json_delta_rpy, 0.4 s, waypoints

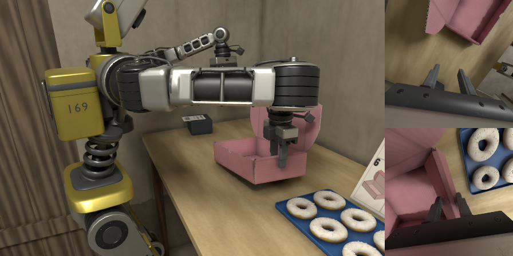R 450 -227 105, 0 0 -100, -23 -97 0, 35. L 529 162 272, -2 -14 -99, -99 -12 3, 44. Base. Camera -119 -773 477, 43 84 -32, 88 -47 -5

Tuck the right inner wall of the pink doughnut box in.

{"right": {"position": {"x": -1.6, "y": -43.3, "z": 1.2}, "rotation": {"roll": 0.1, "pitch": -0.1, "yaw": -16.5}, "grip": 0.37}, "left": {"position": {"x": 42.2, "y": -33.4, "z": 11.5}, "rotation": {"roll": 0.4, "pitch": -0.9, "yaw": -10.1}}, "base": {"forward": 0.1, "left": 0.0, "turn_left": 0.0}}
